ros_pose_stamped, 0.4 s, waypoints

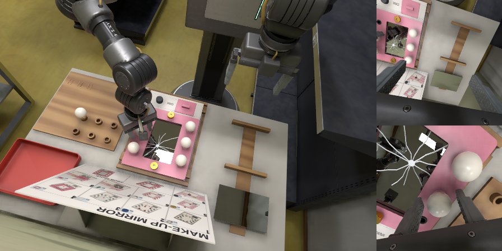R 570 -240 52, 0 0 -100, 67 -74 0, 56. L 525 49 354, 0 0 -100, 0 100 0, 110. Base. Camera 899 -81 767, -48 0 -88, -18 98 10
right_pose: {position: {x: 0.5700, y: -0.2396, z: 0.0522}, orientation: {x: 0.933, y: 0.359, z: 0.001, w: 0.001}}
right_gripper: {position: 0.0565}
left_pose: {position: {x: 0.5252, y: 0.0488, z: 0.3538}, orientation: {x: 0.000, y: 1.000, z: 0.000, w: 0.000}}
left_gripper: {position: 0.1100}
base: {forward: 0.0000, left: 0.0000, turn_left: 0.000}

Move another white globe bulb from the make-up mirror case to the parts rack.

right_pose: {position: {x: 0.5694, y: -0.2398, z: 0.0527}, orientation: {x: 0.933, y: 0.359, z: 0.001, w: 0.001}}
right_gripper: {position: 0.0462}
left_pose: {position: {x: 0.5253, y: 0.0488, z: 0.3538}, orientation: {x: 0.000, y: 1.000, z: 0.000, w: 0.000}}
